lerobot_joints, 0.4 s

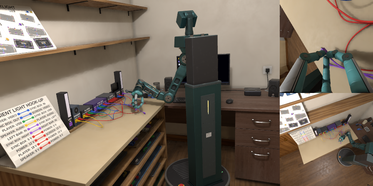R joints -53 20 104 81 -101 123, 152 416 878, -51 33 -80, 67 -44 -60, 2, tips 0 -12 152, 8 5 149, -7 4 148. Torso joints 575. Base. Camera -1474 967 1426, 91 -33 -25, -36 -93 -9
{"j1.pos": -52.7, "j2.pos": 20.5, "j3.pos": 103.7, "j4.pos": 81.5, "j5.pos": -100.6, "j6.pos": 122.9, "grip.pos": 2, "thumb_x.pos": 0.0, "thumb_y.pos": -12.0, "thumb_z.pos": 152.3, "index_x.pos": 7.8, "index_y.pos": 4.5, "index_z.pos": 148.8, "middle_x.pos": -6.5, "middle_y.pos": 3.8, "middle_z.pos": 147.6, "t1.pos": 574.9, "forward.pos": 0.0, "left.pos": 0.0, "turn_left.pos": 0.0}

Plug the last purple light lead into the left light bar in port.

{"j1.pos": -50.7, "j2.pos": 21.6, "j3.pos": 104.5, "j4.pos": 83.4, "j5.pos": -98.4, "j6.pos": 124.8, "grip.pos": 1, "thumb_x.pos": 0.0, "thumb_y.pos": -12.9, "thumb_z.pos": 152.6, "index_x.pos": -4.0, "index_y.pos": -2.4, "index_z.pos": 141.0, "middle_x.pos": 8.1, "middle_y.pos": -5.0, "middle_z.pos": 136.0, "t1.pos": 575.0, "forward.pos": 0.0, "left.pos": 0.0, "turn_left.pos": 0.0}
